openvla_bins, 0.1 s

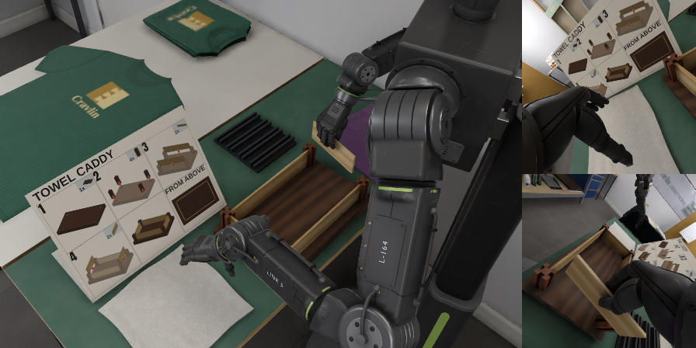R 188 -81 1351, 3 65 76, -70 56 -45, 3, tips 13 31 105, 18 47 105, 4 45 106, -11 42 102, -23 42 92. L -107 192 1115, -1 67 74, 89 35 -31, 81, tips 13 11 103, 17 -88 105, 4 -90 105, -11 -90 102, -23 -88 86. Base. Camera 1106, 0 -67 -74

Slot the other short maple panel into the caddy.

130 130 128 128 127 126 1 128 128 128 128 128 128 128 128 128 128 128 128 128 128 128 128 128 128 128 128 128 255 128 128 128 128 128 128 128 128 128 128 128 128 128 128 128 128 128 128
